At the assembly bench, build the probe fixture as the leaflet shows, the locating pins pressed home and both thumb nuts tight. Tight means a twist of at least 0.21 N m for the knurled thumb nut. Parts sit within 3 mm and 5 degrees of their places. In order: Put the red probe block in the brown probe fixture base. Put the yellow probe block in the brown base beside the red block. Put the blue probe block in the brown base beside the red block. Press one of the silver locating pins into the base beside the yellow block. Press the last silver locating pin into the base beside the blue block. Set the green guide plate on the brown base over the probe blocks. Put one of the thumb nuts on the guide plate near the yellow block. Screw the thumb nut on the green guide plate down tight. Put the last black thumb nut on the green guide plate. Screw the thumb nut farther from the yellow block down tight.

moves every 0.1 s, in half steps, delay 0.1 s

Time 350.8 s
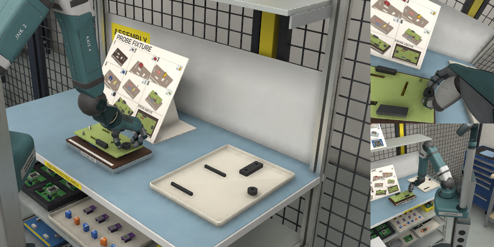C525 R461672581487595530590498544025t516527623i523566625m506569624e429538534

R501498506486474484500t499495501i500505501m500502502
R503498506484472484500t498493501i500506501m500505502
R501498506483470482500t498493501i501506501m500505502
R499500504483470482500i500502501m500502501
R496500503484472484500t500501500
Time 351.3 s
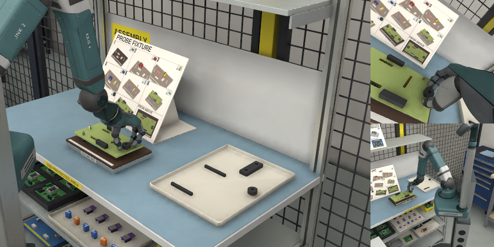C525 R461672581495599516578494562031t515523624i524570625m506569625e428538534

R497500505486472484500i500499500m500499500
R497500505486470484500
R494500503484470484500
R496500503484470484500
R496500503486470484500
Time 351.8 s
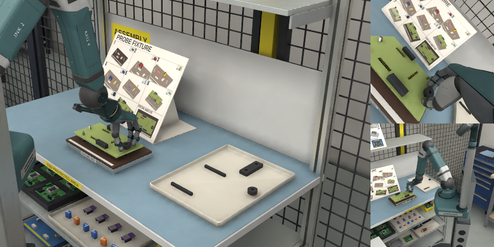C525 R461672581508600500556495583030t515524624i524570626m506569626e426537535

R496500503486472484500
R496500503488474486500
R496502503490478487500
R496502501493484491500
R498502500495492497500
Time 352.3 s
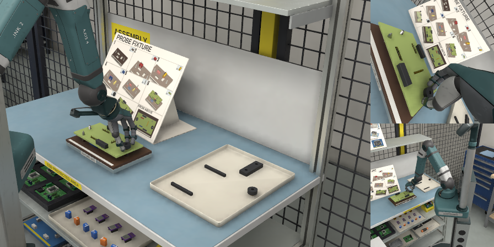C525 R461672582521597493537499593030t515524624i524569626m506569626e425537535

hold
hold
Rt500503500i500496500m500495500
Rt500505500i500495500m500494500
Rt500499500i500494500m500494500
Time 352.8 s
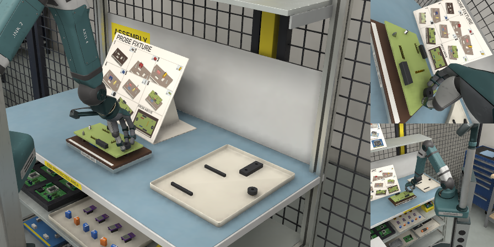C525 R461672582523597492533500594026t515525625i524567626m506565626e425537535

Rt500499500i500494500m500494500
Ri500494500m500494500
Ri500494500m500499500
Ri500493500m500500499
Rt500506499i500497499m500495498
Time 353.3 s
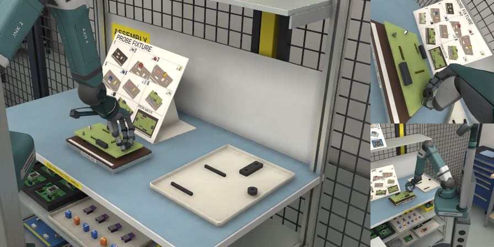C525 R461672582523597492533499594023t515523625i524561626m506562626e425537535

Rt502523494i498490496m499487495
Rt504537486i497483492m499481491
Rt505542481i496479490m499479488
Rm498479488
Rt504540482
hold
